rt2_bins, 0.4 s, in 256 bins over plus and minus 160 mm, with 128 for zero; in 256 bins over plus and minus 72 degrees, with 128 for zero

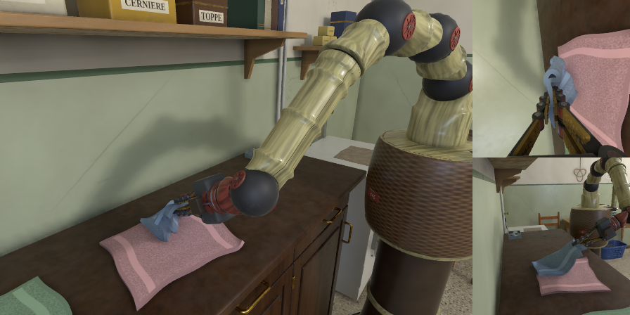R 820 200 136, 54 -70 -47, -28 37 -88, 5. Camera 735 820 493, -7 -93 -36, -100 8 -1

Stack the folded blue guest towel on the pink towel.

0 111 152 96 124 125 129 255
